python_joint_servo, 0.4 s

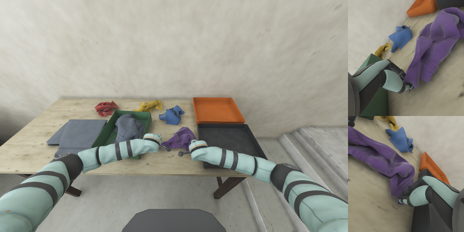R joints 42 35 -64 104 42 -98 114, 454 -108 814, 0 1 -100, 99 -17 0, 0, tips 14 35 105, 18 42 106, 3 42 106. L joints 49 34 -67 96 42 -84 101, 492 89 813, 0 0 -100, -100 0 0, 0, tips 13 -32 105, 18 -40 105, 3 -39 106. Torso joints 293. Base. Head 0 40. Camera 114 0 1428, 71 0 -70, 0 -100 0
right.servo_j([0.740, 0.615, -1.118, 1.820, 0.733, -1.714, 1.988])
right.gripper.move(0.000)
right.move_thumb(0.014, 0.035, 0.105)
right.move_index(0.018, 0.042, 0.106)
right.move_middle(0.003, 0.042, 0.106)
left.servo_j([0.857, 0.596, -1.176, 1.669, 0.735, -1.471, 1.764])
left.gripper.move(0.000)
left.move_thumb(0.013, -0.032, 0.105)
left.move_index(0.018, -0.040, 0.105)
left.move_middle(0.003, -0.039, 0.106)
torso.move(0.293)
base.move(0.000, 0.000, 0.000)
head.move(0.000, 0.699)

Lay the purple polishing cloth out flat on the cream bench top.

right.servo_j([0.754, 0.629, -1.092, 1.858, 0.782, -1.760, 1.973])
right.move_thumb(0.019, 0.077, 0.076)
right.move_index(0.014, 0.013, 0.087)
right.move_middle(0.005, 0.026, 0.096)
left.servo_j([0.870, 0.615, -1.147, 1.721, 0.785, -1.529, 1.770])
left.move_thumb(0.020, -0.073, 0.077)
left.move_index(0.015, -0.014, 0.087)
left.move_middle(0.005, -0.023, 0.095)
